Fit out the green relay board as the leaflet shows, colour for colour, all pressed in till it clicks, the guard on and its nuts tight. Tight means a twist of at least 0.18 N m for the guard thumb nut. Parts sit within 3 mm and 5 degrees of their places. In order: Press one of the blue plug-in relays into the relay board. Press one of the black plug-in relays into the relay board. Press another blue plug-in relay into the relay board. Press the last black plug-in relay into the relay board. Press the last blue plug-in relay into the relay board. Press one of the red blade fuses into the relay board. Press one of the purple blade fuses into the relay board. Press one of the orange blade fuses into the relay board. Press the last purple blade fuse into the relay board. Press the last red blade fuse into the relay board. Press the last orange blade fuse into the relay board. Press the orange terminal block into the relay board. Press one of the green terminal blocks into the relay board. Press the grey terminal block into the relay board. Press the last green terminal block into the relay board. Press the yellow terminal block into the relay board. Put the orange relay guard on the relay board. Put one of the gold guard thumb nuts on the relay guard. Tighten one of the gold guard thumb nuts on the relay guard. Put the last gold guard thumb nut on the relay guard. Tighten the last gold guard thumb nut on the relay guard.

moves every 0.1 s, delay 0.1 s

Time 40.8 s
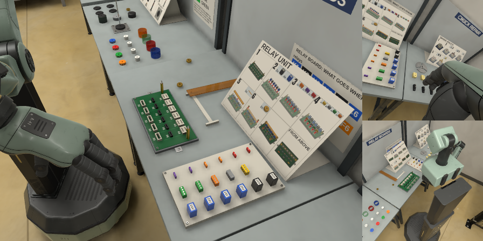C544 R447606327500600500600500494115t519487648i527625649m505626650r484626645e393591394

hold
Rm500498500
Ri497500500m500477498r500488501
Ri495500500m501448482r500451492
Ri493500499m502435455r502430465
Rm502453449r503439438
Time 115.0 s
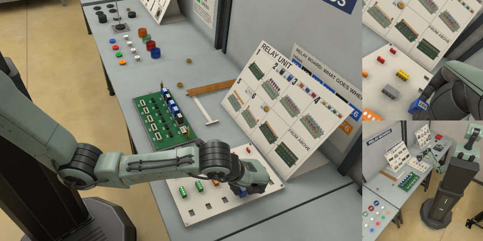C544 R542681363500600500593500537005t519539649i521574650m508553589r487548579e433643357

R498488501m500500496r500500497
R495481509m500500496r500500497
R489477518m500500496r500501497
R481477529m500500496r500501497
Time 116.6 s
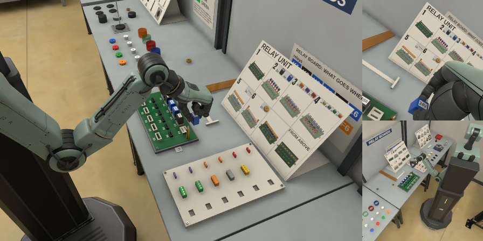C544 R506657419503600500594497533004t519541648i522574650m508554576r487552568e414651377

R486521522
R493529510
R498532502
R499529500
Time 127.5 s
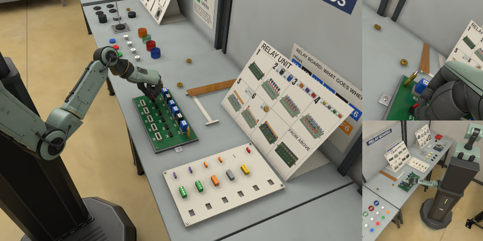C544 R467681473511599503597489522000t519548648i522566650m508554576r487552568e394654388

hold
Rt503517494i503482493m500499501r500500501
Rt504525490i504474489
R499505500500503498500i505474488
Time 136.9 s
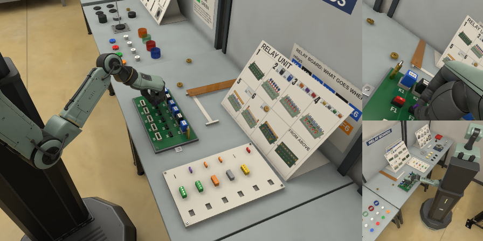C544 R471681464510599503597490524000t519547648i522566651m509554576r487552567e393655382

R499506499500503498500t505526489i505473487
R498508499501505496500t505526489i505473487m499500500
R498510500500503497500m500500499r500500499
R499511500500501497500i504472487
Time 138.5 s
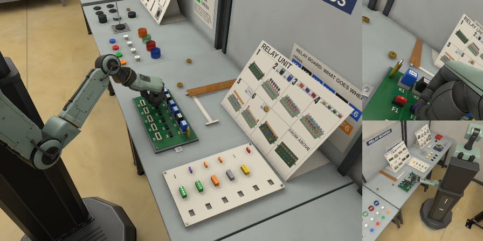C544 R471683464512599503597487519000t519548648i523566651m509554576r487551567e392656382

Ri498501500
R500501500t500499500i499501500
Ri499501499
Rt500498499i498503499
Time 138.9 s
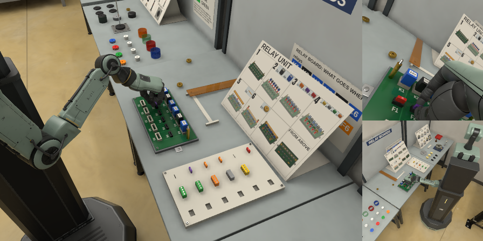C544 R471683464512599503597487520000t519546648i523568651m509554576r487551567e392656382

Rt500493500i498507499m500499503r500499504
Rt501491500i499507499m500498505r500498507
Rt501495501i500504500m499499509r500498509
R500499500i500500501m499500506r500499507
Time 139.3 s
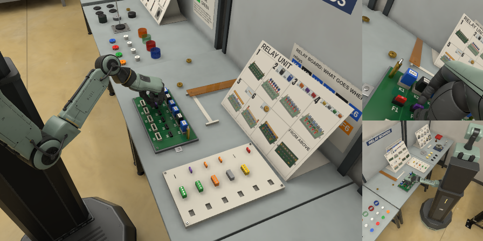C544 R471683464512599503597487520004t519540648i521573650m509553579r487550571e392656382

R500494500i500499501m500500503r500499505
R501489499m500500503
R505485492r500500502
R510482483m500500503
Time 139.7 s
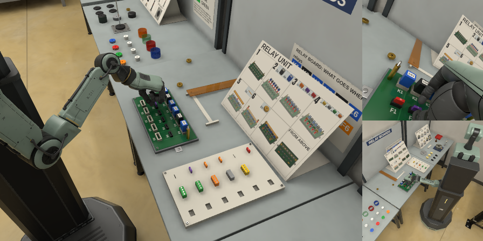C544 R471680463512599503597487519005t520539649i521574651m508552585r487548578e392656382

R518482472500500501500m500500503
R524484464
R526487460499500501500m500500502
R526489458499499502500
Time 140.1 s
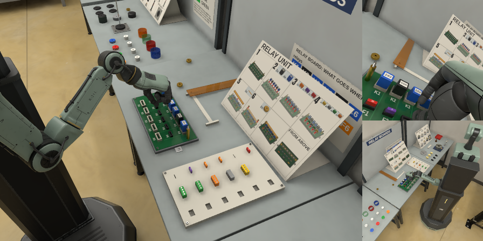C544 R477673454512599503597488520005t520539649i521574651m508552588r487549579e393656379

R527490458
R527491458499500501500
R527492458
R527494458499500501500
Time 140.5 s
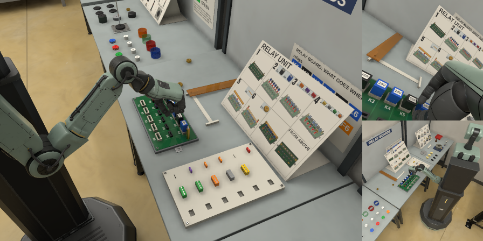C544 R488669435509600503597490521005t520539649i521574651m508552590r487549580e396656375

R527495458
R527496457499500501500
R527498457
R527500457499499501500
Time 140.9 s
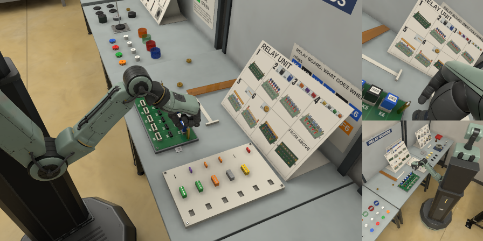C544 R501666414507600502597493522005t520539649i521574651m508552590r487549580e402655372

R527503458
R526507460
R520514469499500500500
R513521479
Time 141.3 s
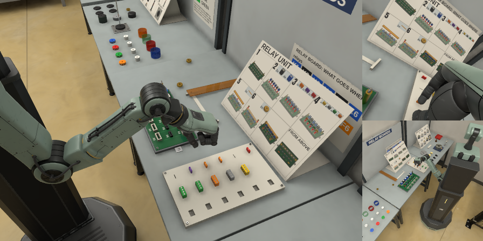C544 R513667395505600502597494523005t520539649i521574651m508552590r487549580e408654368

R506527490
R501530498
R499527500
R499519500
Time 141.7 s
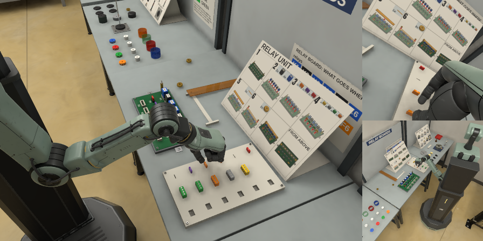C544 R517677389505600501597495523005t520539649i521574651m508552590r487549580e407655367

R499511500
hold
hold
hold
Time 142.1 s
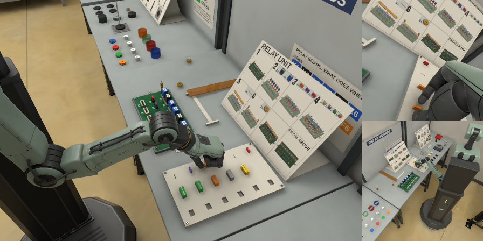C544 R517684389505600501597495523005t520539649i521574651m508552590r487549580e404655366

Rt500501500i500497500
R500500501t500505500i501493500
hold
Rt500505500i501493500
Rt500504500i501494499
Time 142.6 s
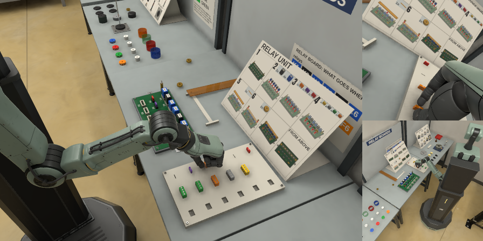C544 R517684389505600501597495523000t520542649i522568651m508552590r487549580e404655366

Rt500504500
Rt500502499i500496499
Rt501506498i501492498m500500498r500500498
Rt501510496i502488496m500499496r500500496
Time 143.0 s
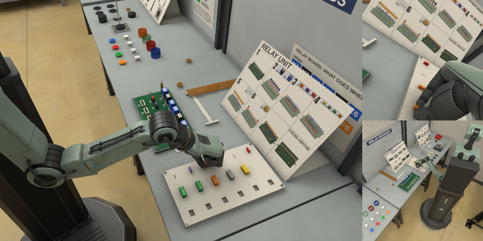C544 R517684389505600501597495523000t519544649i522565651m508552590r487549580e404655366

Rt501512496i502487495
Rt501512496m500500496r500500496
R500495500i502488496m500500496r500500497
R500489500m500500496r500500497
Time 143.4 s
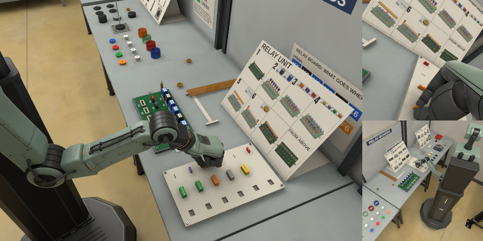C544 R517684389505600501597495523000t519545648i522564650m508552585r487549575e404655366

R500483500m500500496r500501497
R499480502
R494476509m500500496r500501497
R487474518
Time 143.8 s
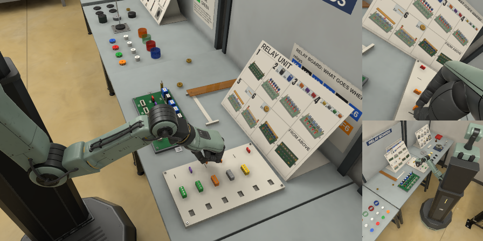C544 R517677390506600501597494523000t519545648i522564651m508552580r487550571e406655367

R480478531m500501497r500501497
R474485540501500500500
R471491544501500499500
R470495544m500501499r500501499
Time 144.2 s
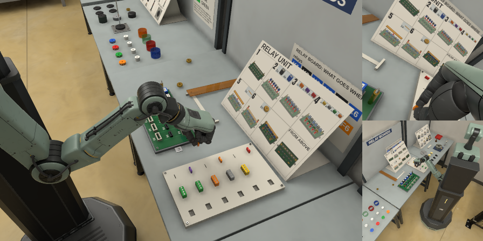C544 R508668402506600501597494523000t519545648i522564651m508553577r487551568e404655370

R470497545
R470499545500500499500
R470502545
R470504544
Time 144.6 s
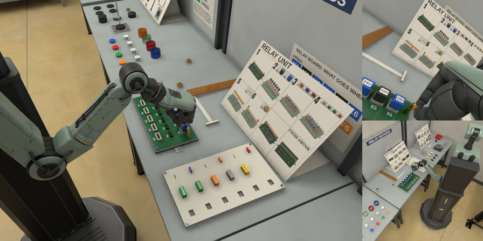C544 R495666422508600501597492522000t519545648i522564651m508554576r487552567e398656374

R470506544501499500500
R471508544502499499500
R473513541
R475518536
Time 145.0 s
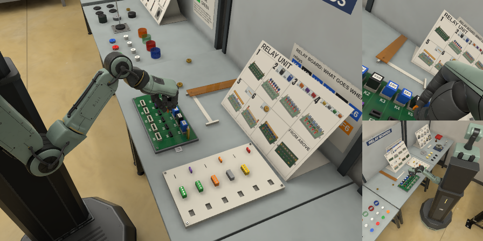C544 R482669443510599502597490523000t519545648i522564651m508554576r487552567e395656377

R484520524500500500500
R493519511
R497512503
hold
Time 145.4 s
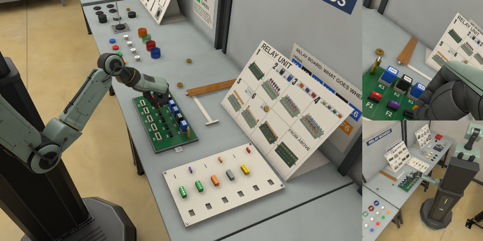C544 R475677454510599501597490522000t519545648i522564651m508554576r487552567e392656379

R500500500501500500500
hold
hold
R502501500500500501500t503512496
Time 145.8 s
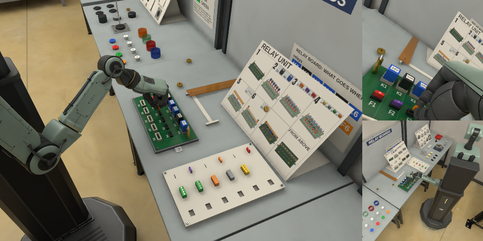C544 R475678454510599502597490522000t519545648i522564651m508554576r487552567e392656378

R502503500500500502500
R501505500
R500507500
R500507500
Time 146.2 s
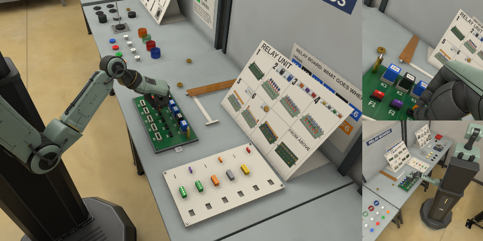C544 R475679454508600502597491522000t520545648i522564651m508554576r487552567e392656379

R500506500
R500505500
hold
hold
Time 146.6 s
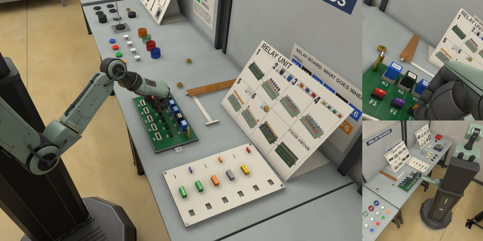C544 R475681454509600503597491522000t520545648i522564651m508554576r487552567e392656378

Rt502518494i503481493m500500501r500500501
Rt503526490i505472488
R499506500500503499500t504527489i506471487
R499508500500505497500m500500499
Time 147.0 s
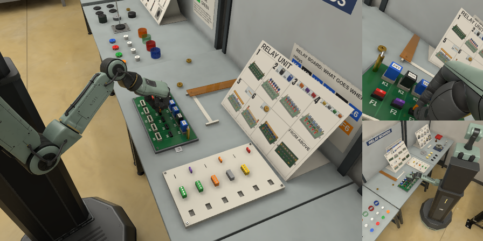C544 R475681454509600503597491522000t519546648i522564651m508554577r487552568e392656378

R498510499500503496500r500500499
R498511499500501497500
hold
hold
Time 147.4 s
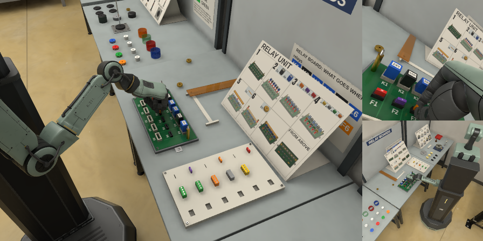C544 R475683454514599503597486517000t519546648i522563651m508554576r487552568e390657377

R501504500499500502500
R501501500499500504500
R501501500
hold
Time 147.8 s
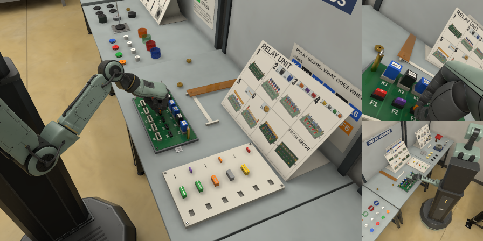C544 R475682454511599503598488517000t519546648i522563651m508554576r487552567e391656378

hold
R500501500t503514496i503485495
Rt500499500i500499500
Ri500501500
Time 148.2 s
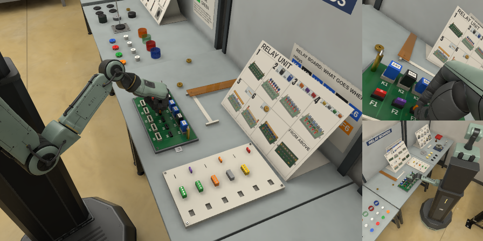C544 R475682454511599503598489517000t519546648i522564651m508554576r487552567e391656378

hold
Rt500500499
Ri499502500
Rt501497499i499508499m500500501r500500501
